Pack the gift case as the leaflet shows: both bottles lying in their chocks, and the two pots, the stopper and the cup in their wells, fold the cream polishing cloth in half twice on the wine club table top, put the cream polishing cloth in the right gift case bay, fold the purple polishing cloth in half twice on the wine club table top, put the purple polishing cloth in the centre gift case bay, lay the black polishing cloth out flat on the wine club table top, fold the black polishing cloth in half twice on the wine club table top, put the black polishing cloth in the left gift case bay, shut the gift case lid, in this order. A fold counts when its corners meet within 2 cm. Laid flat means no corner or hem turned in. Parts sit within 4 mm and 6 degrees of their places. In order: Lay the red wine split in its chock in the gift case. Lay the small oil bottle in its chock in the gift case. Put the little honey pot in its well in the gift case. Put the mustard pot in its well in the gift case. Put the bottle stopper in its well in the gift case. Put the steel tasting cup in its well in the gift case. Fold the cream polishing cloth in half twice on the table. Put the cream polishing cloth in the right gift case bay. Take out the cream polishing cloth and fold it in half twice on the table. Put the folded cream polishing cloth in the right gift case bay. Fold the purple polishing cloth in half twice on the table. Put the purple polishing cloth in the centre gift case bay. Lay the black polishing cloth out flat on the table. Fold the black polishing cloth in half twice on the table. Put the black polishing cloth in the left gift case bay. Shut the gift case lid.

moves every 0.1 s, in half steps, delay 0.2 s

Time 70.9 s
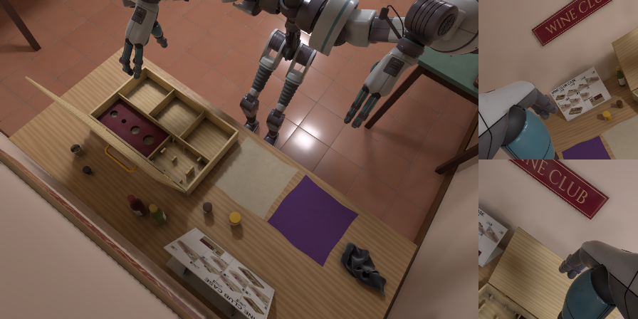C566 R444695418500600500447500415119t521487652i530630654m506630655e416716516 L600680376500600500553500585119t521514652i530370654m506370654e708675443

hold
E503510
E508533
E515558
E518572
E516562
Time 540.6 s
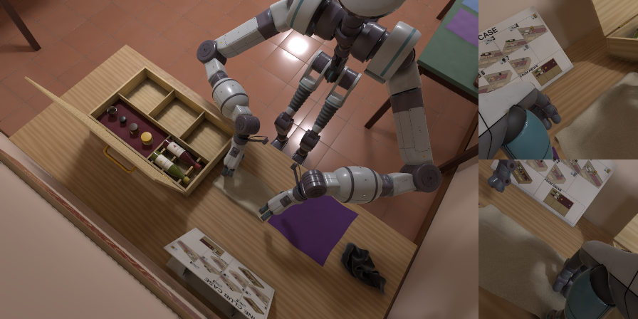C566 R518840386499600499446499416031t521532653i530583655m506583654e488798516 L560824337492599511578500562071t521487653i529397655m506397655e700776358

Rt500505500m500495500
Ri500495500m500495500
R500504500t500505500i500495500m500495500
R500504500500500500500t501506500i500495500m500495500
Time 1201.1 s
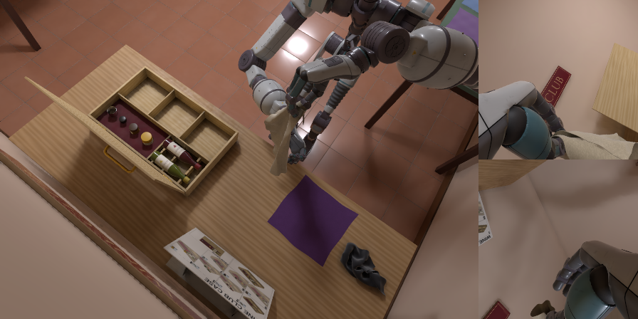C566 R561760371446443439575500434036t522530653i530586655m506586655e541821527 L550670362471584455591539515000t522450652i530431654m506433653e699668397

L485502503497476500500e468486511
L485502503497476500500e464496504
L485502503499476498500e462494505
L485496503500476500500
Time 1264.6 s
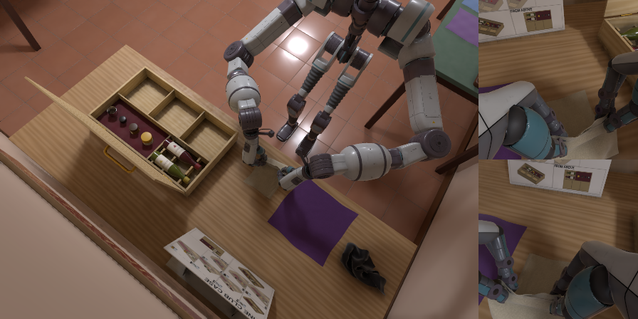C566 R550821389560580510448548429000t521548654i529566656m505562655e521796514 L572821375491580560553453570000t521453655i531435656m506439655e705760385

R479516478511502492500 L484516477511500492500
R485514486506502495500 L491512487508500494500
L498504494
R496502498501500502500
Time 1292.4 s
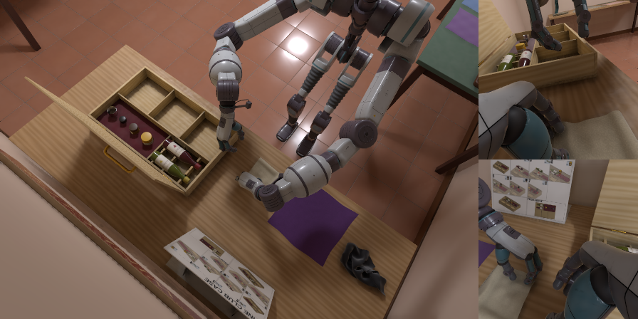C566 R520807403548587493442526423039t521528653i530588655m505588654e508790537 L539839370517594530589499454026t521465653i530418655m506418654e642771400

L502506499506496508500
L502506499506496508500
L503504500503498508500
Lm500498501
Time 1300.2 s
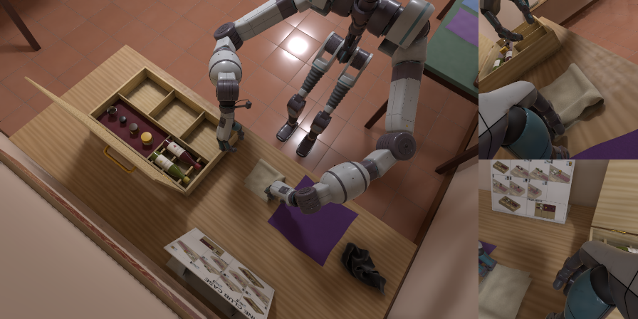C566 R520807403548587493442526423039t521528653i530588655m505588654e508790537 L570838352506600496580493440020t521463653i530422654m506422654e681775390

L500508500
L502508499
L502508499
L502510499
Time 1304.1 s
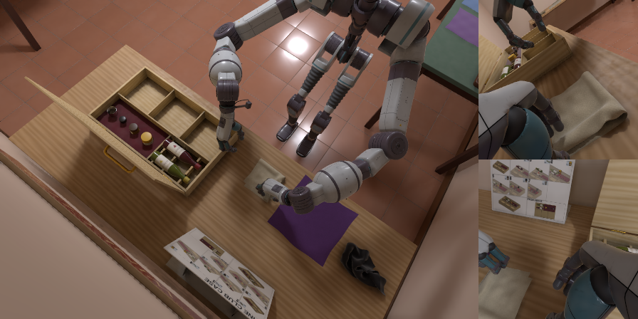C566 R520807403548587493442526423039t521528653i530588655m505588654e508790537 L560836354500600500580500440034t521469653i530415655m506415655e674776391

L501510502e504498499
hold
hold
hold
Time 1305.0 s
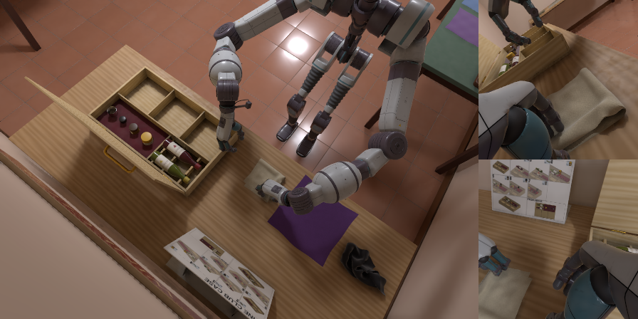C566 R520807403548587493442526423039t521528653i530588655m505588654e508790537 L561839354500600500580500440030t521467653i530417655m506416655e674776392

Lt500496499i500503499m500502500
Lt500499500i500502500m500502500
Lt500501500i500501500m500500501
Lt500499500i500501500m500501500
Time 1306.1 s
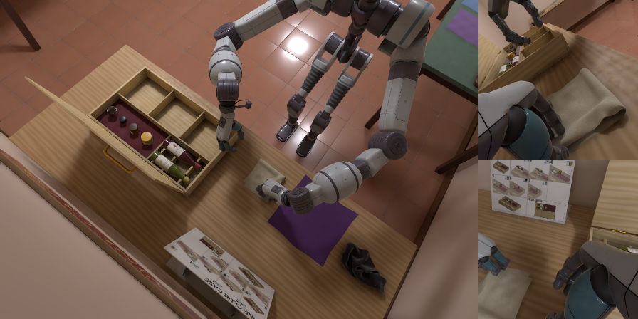C566 R520807403548587493442526423039t521528653i530588655m505588654e508790537 L561839354500600500580500440017t522460652i530424654m506421654e674776392

Lt499507502i500497501m500499501
Lt499506502i500496502
Lt500496499i500502499m500502499
Lt500499500i500500501m500501500
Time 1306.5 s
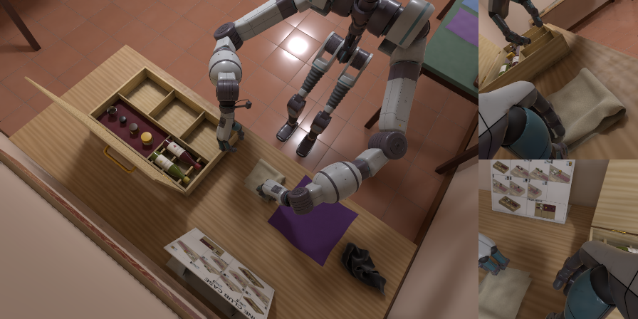C566 R520807403548587493442526423039t521528653i530588655m505588654e508790537 L561839354500600500580500440016t522459653i530424654m506422654e674776392

Lt500499500i500501500
Lt500497500i500502500m500501500
Lt500499501i500502500m500502501
Lt500501500i500501500m500500501
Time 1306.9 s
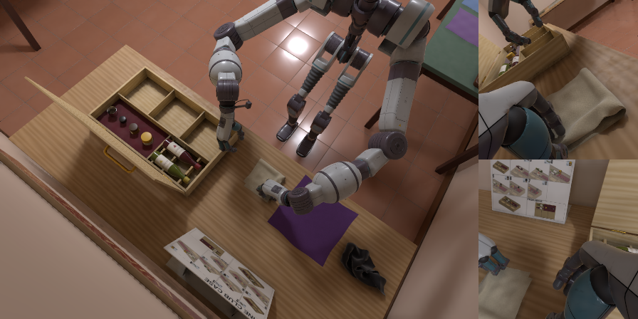C566 R520807403548587493442526423039t521528653i530588655m505588654e508790537 L561839354500600500580500440014t522458653i530424655m506423654e674776392

Lt500497499i500503499m500502499
Lt499500500i500501500m500502500
Lt500499500i500501500m500502500
Lt500497499i500502499m500502499
Lt500499500i500502500m500502500
Lt500501500i500500501m500501500
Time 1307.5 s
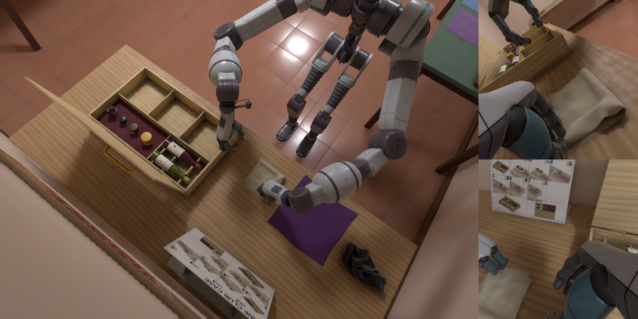C566 R520807403548587493442526423039t521528653i530588655m505588654e508790537 L561839354500600500580500440009t521456653i530428654m506426654e674776392

Lt500497500i500501500m500501500
Lt501492498i500505498m500503499
Lt501490497i500507497m500504498
Lt500502501i500500501m500502501
Lt500502501i500499501m500499501
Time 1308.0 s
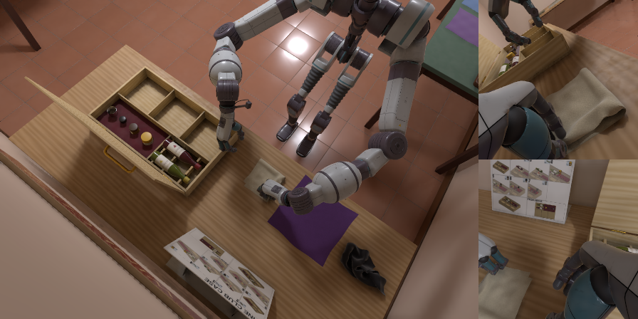C566 R520807403548587493442526423039t521528653i530588655m505588654e508790537 L561839354500600500580500440000t522451652i530431653m506429654e674776392

Lt500497499i500502499m500501500
Lt501490497i500506498m500503498
hold
Lt499504501i500497501m500502500
Lm500503501
Li500497501
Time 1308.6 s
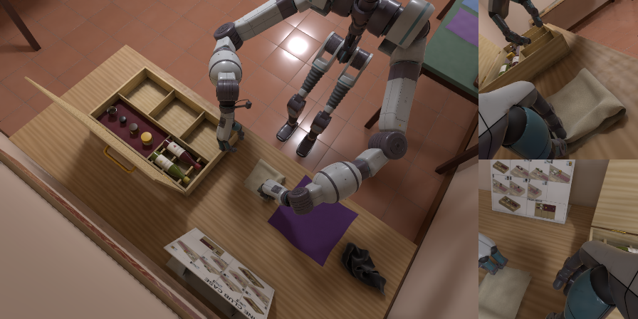C566 R520807403548587493442526423039t521528653i530588655m505588654e508790537 L561839354500600500580500440000t522450652i530432654m506431653e674776392

Lm500504501
Lm500504500
Lm500505500
Lt500498500i500503500m500500499
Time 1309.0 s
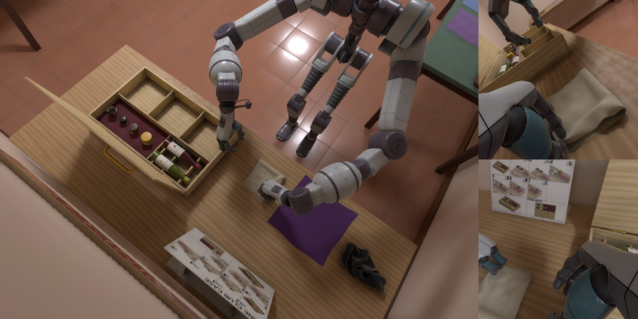C566 R520807403548587493442526423039t521528653i530588655m505588654e508790537 L561839354500600500580500440003t521454653i530428655m506434654e674776392

Lt501494498i500506498m500501499
Lt501489497i500508497m500502498
Lt501490497i500507497
hold
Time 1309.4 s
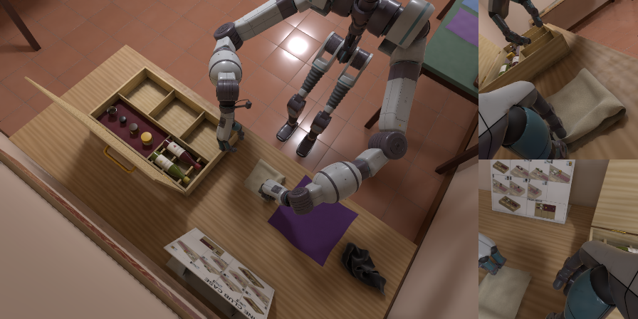C566 R520807403548587493442526423039t521528653i530588655m505588654e508790537 L561839354500600500580500440000t521453653i530431655m506437654e674776392

hold
hold
R513506498502500506500t500499500i500501500m500502500
R527514493503498510500t500498500i500502500
R542520490502496516500t500497500i500503500m500503500
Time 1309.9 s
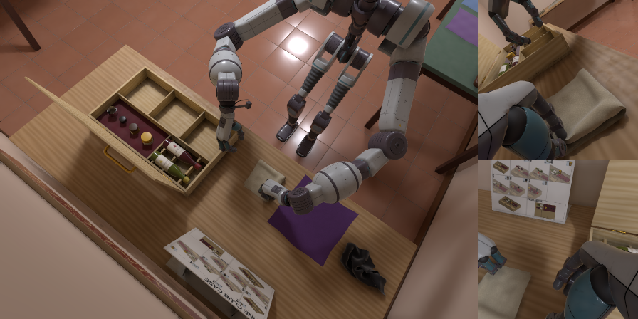C566 R520807403548587493442526423039t521528653i530588655m505588654e508790537 L561839354500600500580500440000t521451652i530433654m505437654e674776392

R548522488501496519500t500498500i500502500m500501500
R553526489501496519500t500497500i500502500m500502500
R553528489501494519500
R553530489502494520500t500497500i500503500m500503500
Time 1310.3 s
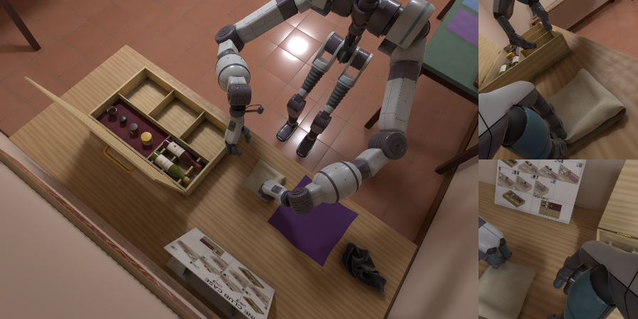C566 R528811401538592495441520422044t521526653i530590655m505590654e509792534 L561839354500600500580500440000t521451652i530433654m505437654e674776392

R552530487502496520500t500499500i500502500m500502500
R551528488501496519500t500497500i500503500m500503500
R548530488501496519500t501499500i500501500m500501500
R545532490503498518500t501497500i500502500m500502500
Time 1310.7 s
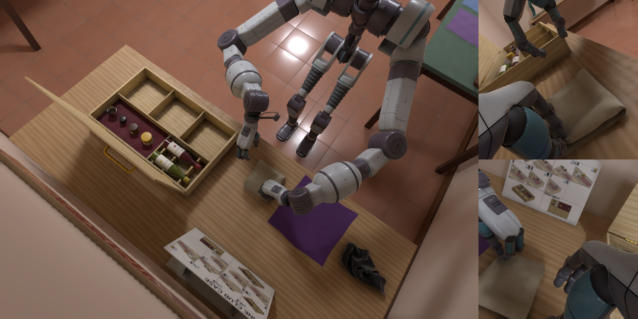C566 R538817399525597498441513420049t521523653i530593655m505593655e513794530 L560839354500600500580500440000t521451652i530433654m505437654e674776392

R543536488502500516500e517510476
R545536487502500516500t500497500i500503500m500503500
R545538487502500516500t500499500i500501500m500501500
R545538487501500514500t500498501i500502500m500503500
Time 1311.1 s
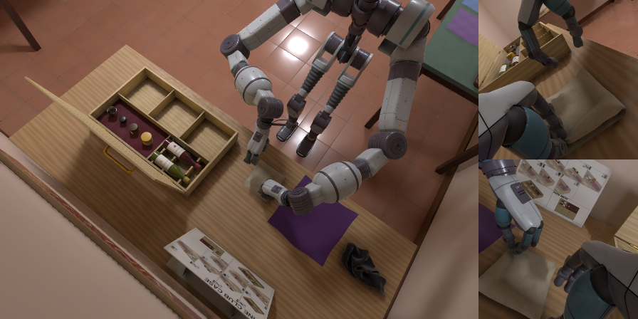C566 R547824397513599499441507420054t522521653i530595655m505595655e516797525 L561839354500600500580500440000t521451652i530433654m505437654e674776392

R541536488501502514500m500501500
R533528491501500512500t500498500i500502500m500502500
R522518496501500509500
R510510500
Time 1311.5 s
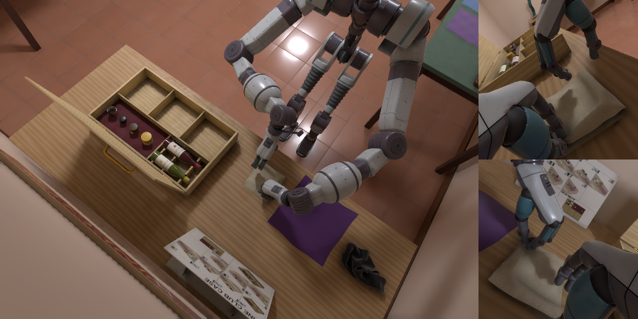C566 R556832394502600500440501420058t521519654i530597655m505597655e521800519 L561839354500600500580500440000t521451652i530433654m505437654e674776392

R504504499
hold
hold
R503510498
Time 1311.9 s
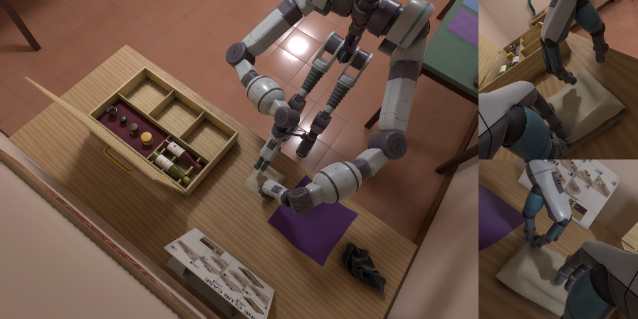C566 R557833394500600500440500420060t521518653i530598655m505598655e523801517 L560839354500600500580500440000t521451652i530433654m505437654e674776392

R505520496
R508526497
R506520498e501502502
R505514504 L500498500
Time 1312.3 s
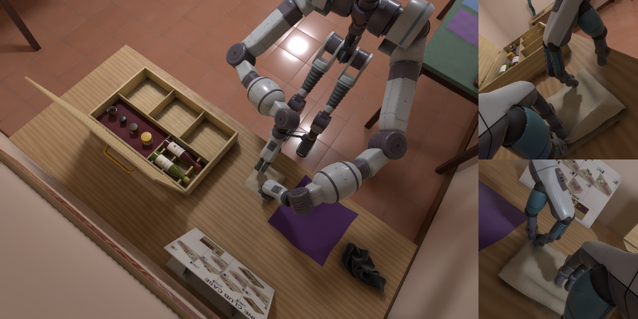C566 R558836393500600501440500420060t521518653i530598655m505598655e524802517 L561839354500600500580500440000t521451652i530433654m505437654e674776392

R505506506 L500496503
R507506510 L501496504
R507500510 L504498505
R505500511 L504500505
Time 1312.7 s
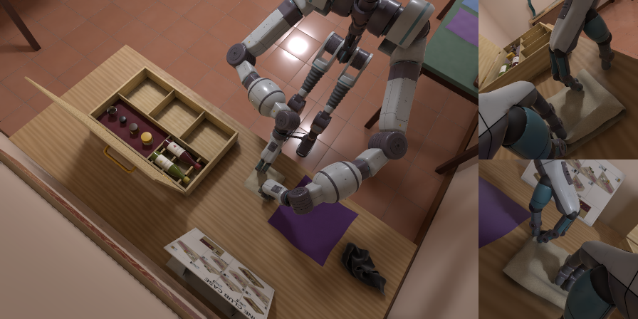C566 R560839394500600500440500420060t521518653i530598655m505598655e525803518 L560838354500600500580500440000t521451652i530433654m505437654e674776392

R506500508 L503502508501500502500
R506500508 L503500508
R506500508 L503500508
R506500508 L502498506
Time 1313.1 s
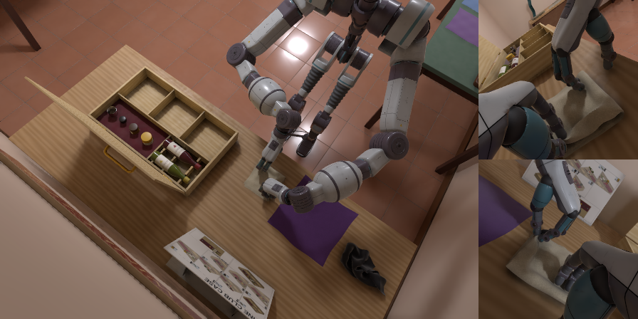C566 R561839396500600500440500420060t521518653i530598655m505598655e525803519 L561838356500600501580501440000t521451652i530433654m505437654e675777392

R506500508 L502500506
R506500508 L502500503
R506500508 L502500503
L501500502
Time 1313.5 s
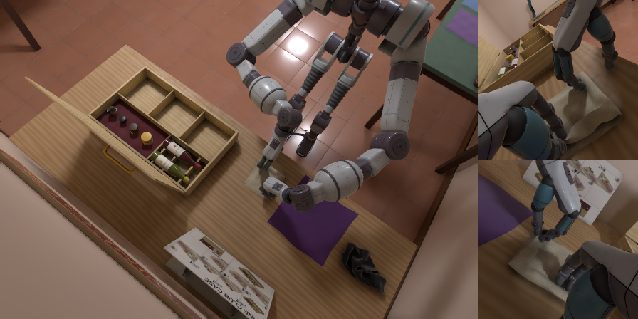C566 R562838398500600500440500420060t521518653i530598655m505598655e525804520 L562838357499600501580501440000t521451652i530433654m505437654e677777392

hold
hold
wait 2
R500488500
R500478500
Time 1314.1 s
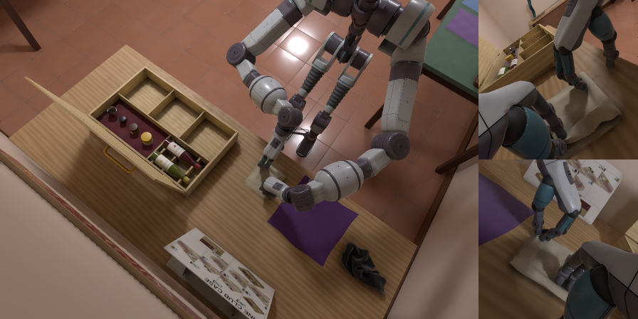C566 R562839398500600500440500420060t521518653i530598655m505598655e525804520 L562838357499600501580501440000t521451652i530433654m505437654e677778392

R492468499500500497500
R484468499501500494500
R474470501500500490500e481482508
R468476503501498487500
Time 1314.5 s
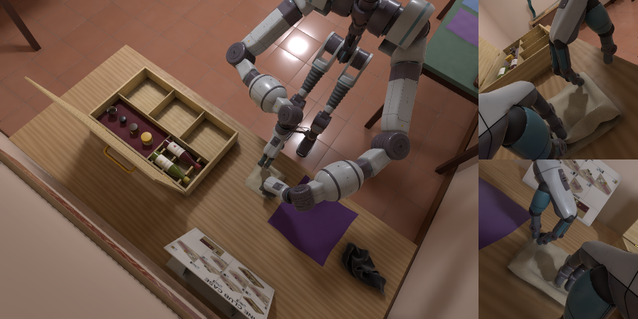C566 R562834398501600501440501420060t521518653i530598655m505598655e524803520 L562838357499600501580501440000t521451652i530433654m505437654e677777392

R460478506501498484500
R459480508501498484500
R459480508501500484500
R459478508501500484500
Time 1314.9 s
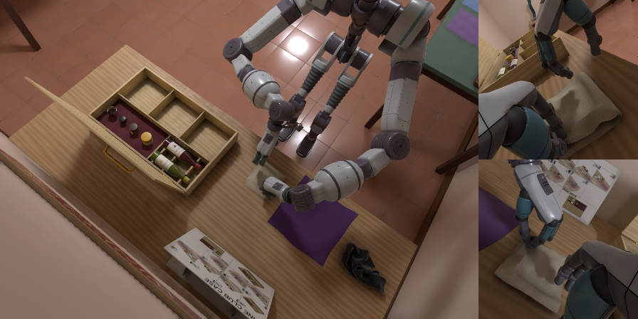C566 R555829399510599501441507420060t521518653i530598655m505598655e520800523 L562838357499600501580501440000t521451652i530433654m505437654e677777392

R461478508500498483500
R460478509501498484500
R458478510501500484500
R461478508501500484500
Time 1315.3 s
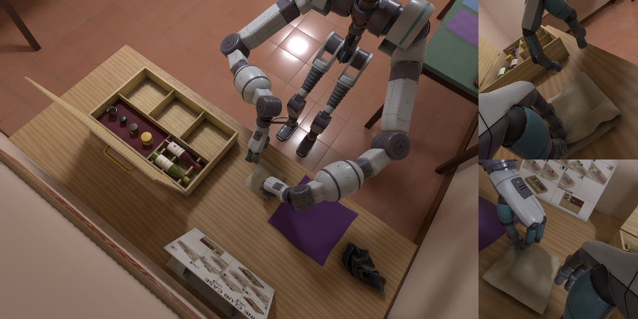C566 R548825401521598502443514419060t521518653i530598655m505598655e516798527 L562838357499600501580501440000t521451652i530433654m505437654e677777392

R469484505501498487500e483486514
R480490502500498493500
R490494500
hold
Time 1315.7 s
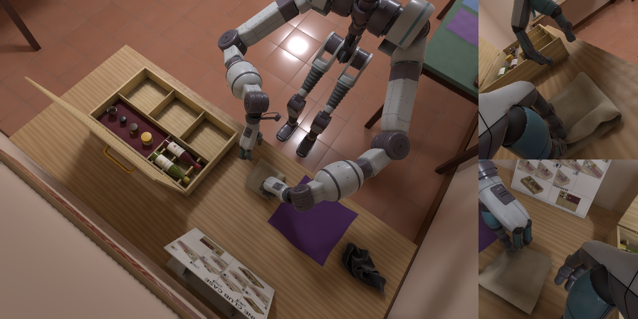C566 R541820402530595503445520419060t521518653i530598655m505598655e513796531 L562838357499600501580501440000t521451652i530433654m505437654e677778392

R500500500
hold
hold
hold
R508504497500500503500
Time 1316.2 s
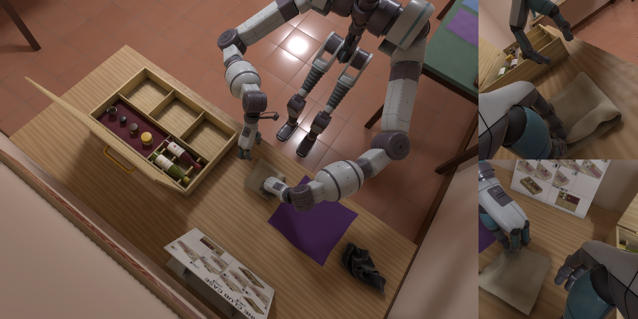C566 R540820402531595503445520419060t521518653i530598655m505598655e512795531 L562838357499600501580501440000t521451652i530433654m505437654e677778392

R515508494499502506500
R523512491500502510500
R526512489499502513500
R531514488501500514500
R531514488501502514500
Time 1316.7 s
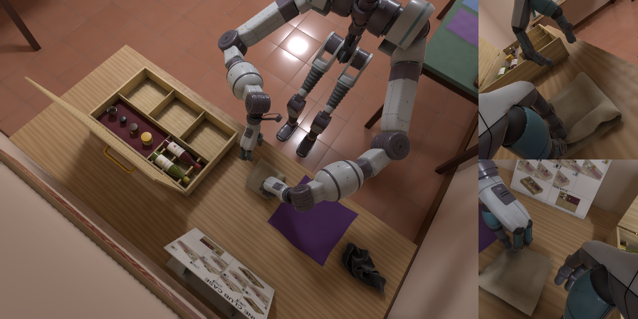C566 R542822401527596502444518419060t521518653i530598655m505598655e514796530 L562838357499600501580501440000t521451652i530433654m505437654e677778392

R529514486499502513500
R528514485499502513500
R527516486499502516500
R527516486499500516500
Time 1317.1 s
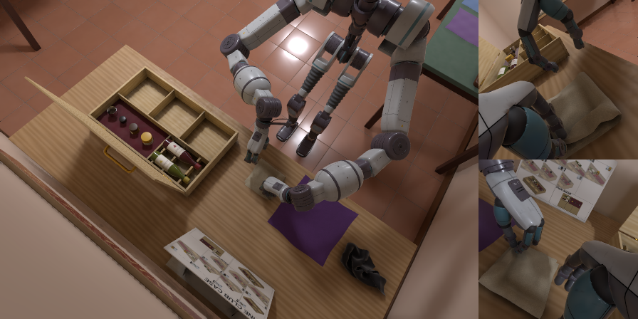C566 R548824399518598502442512420060t521518653i530598655m505598655e517797525 L562838357499600501580501440000t521451652i530433654m505437654e677778392

R525520490499500513500
R521522492500500510500
R523524494499500508500
R523522494499500508500e510506490
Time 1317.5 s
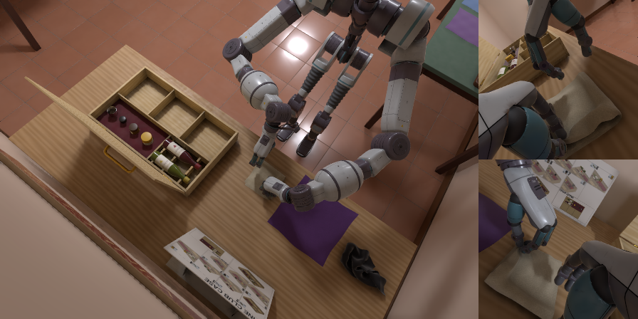C566 R553828396508600501440506420060t521518653i530598655m505598655e520799521 L562838357499600501580501440000t521451652i530433654m505437654e677778392

R523524494500500507500e512506489
R523524494499500506500e512508489
R518528497498500504500e510512497
R511528505
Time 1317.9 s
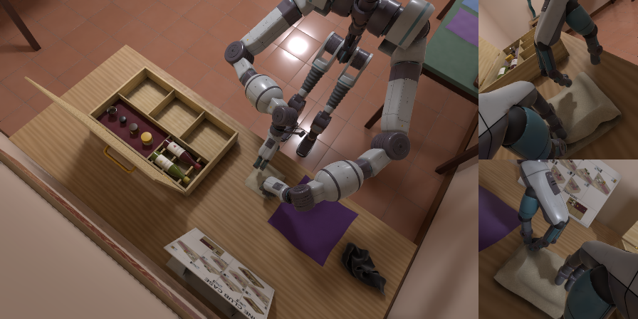C566 R557833395503600501440502420060t521518653i530598655m505598655e522801518 L562838357499600501580501440000t521451652i530433654m505437654e677777392

R505520506
R504512509
hold
R501502502
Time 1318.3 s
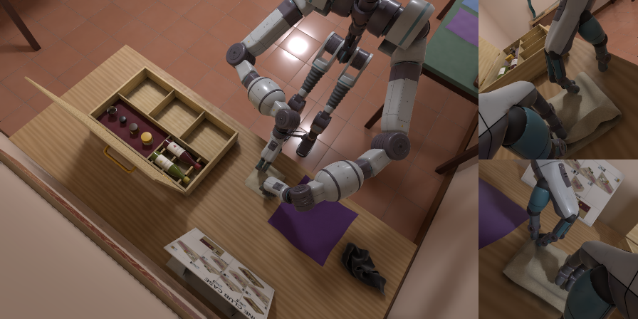C566 R560838395501600500440501420060t521518653i530598655m505598655e524803519 L562838357499600501580501440000t521451652i530433654m505437654e677778392

hold
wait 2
R502500503
R505500506
R506500508
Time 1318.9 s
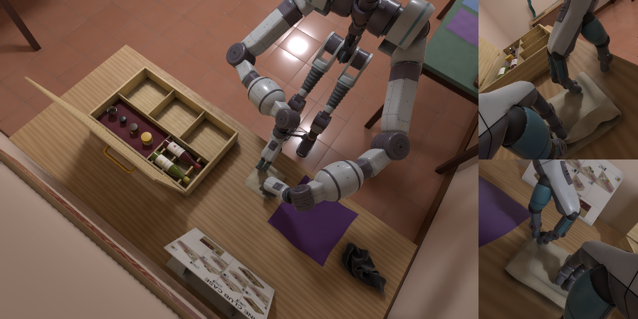C566 R560839395501600500440500420060t521518653i530598655m505598655e524803519 L562838357499600501580501440000t521451652i530433654m505437654e677778392

R506500508 L501500502
R507500507
R507500507 L501500502
R507500507 L501500502
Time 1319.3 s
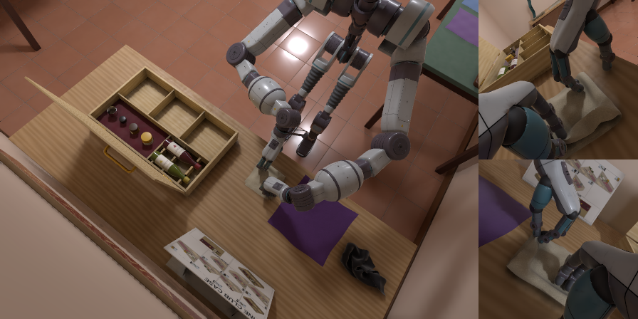C566 R561839397501600500440500420060t521518653i530598655m505598655e524804520 L562838357499600501580501440000t521451652i530433654m505437654e677778392

R506502508 L502500503
R506502508 L502500503
R506502508 L502500503
R504500505
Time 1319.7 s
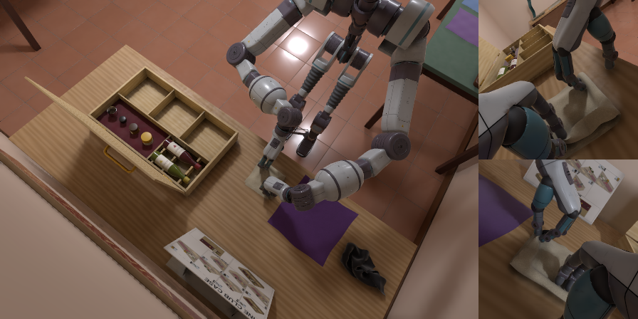C566 R563839398501600500440500420060t521518653i530598655m505598655e524805521 L562838358499600501580501440000t521451652i530433654m505437654e678778392

hold
hold
R500500500
hold
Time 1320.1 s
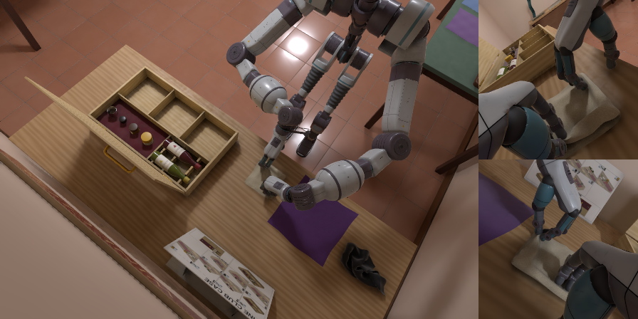C566 R563839399501600500440500420060t521518653i530598655m505598655e524805521 L562838358499600501580501440000t521451652i530433654m505437654e679778392

hold
R500490500
R499478498
R493468497500500497500
R487468499501500494500e486482498
R474470501501500492500
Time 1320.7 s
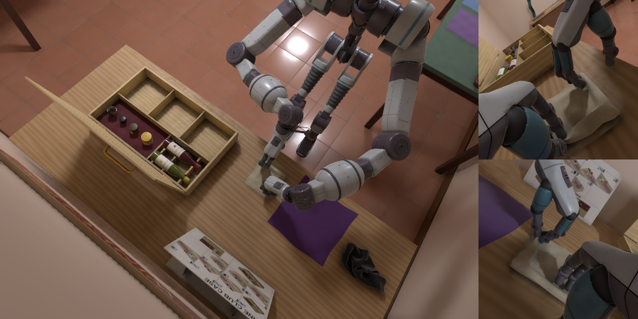C566 R563836399501600500440500420060t521518653i530598655m505598655e524804521 L562838358499600501580501440000t521451652i530433654m505437654e679778392

R462474502501500487500
R457478506501500484500
R457478506501498484500
R457478506501498484500
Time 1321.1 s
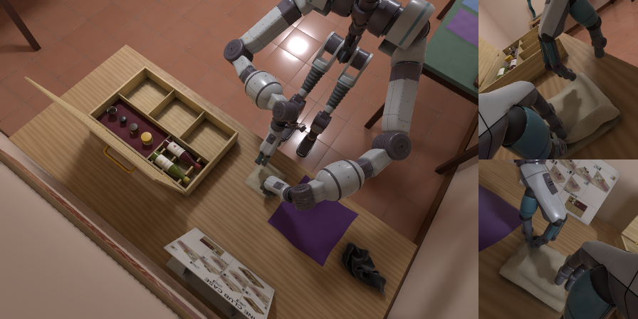C566 R558830400508600501440505420060t521518653i530598655m505598655e521801522 L562838358499600501580501440000t521451652i530433654m505437654e679778392

R457478506501498484500
R457478506501500484500
R457478506501500484500
R459478505501500484500
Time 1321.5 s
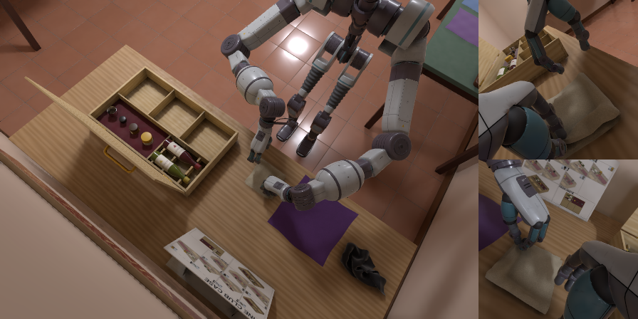C566 R550826401519598502442513419060t521518653i530598655m505598655e517799527 L562838358499600501580501440000t521451652i530433654m505437654e679778392

R462478505501498484500e482482516
R466482505500498490500
R478490504500500493500
R491498501
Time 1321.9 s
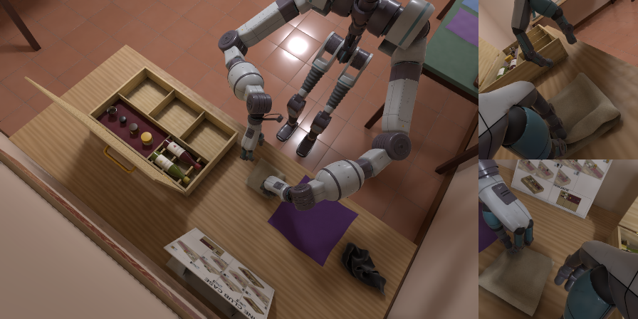C566 R542821402529596503445519419060t521518653i530598655m505598655e514796530 L562838358499600501580501440000t521451652i530433654m505437654e679778392

hold
hold
hold
L500500497t501493498i499504499m501502499
L504500495t501497500i499501500m500498500
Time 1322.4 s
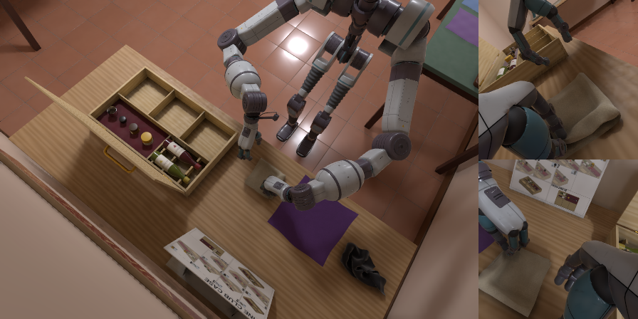C566 R540820402531595503445520419060t521518653i530598655m505598655e513795531 L562838358499600501580501440000t521451652i530433654m505437654e679778392

L505500494t500505501i500495501m500491501
R500500500 L507500493t500504501i500497501m500494501
L506502491t500508501i500494501m500492501
L506502491t500508500i500493500m500492500
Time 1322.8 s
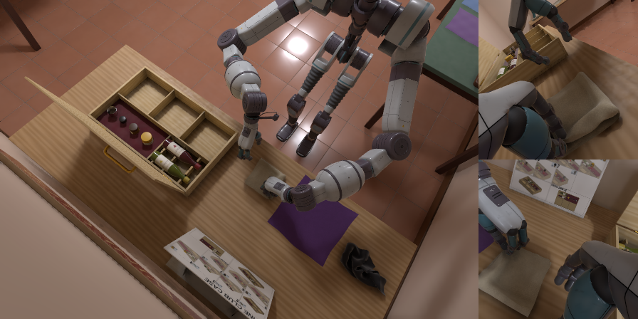C566 R540820402531595503445520419060t521518653i530598655m505598655e513795531 L563838357499600501580501440000t521452653i530430654m506432654e679778392

L506502491t500508500i500493500m500492500
L507502490t500505500
L507502493i500498500m500498500
L507502493
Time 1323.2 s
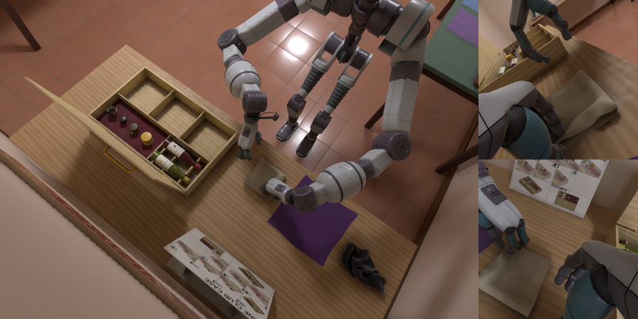C566 R540820402531595503445520419060t521518653i530598655m505598655e513795531 L564839355499600501580501440018t521461653i530423655m506423655e679778392

L506500495
L506496495
L505490496
L505482496
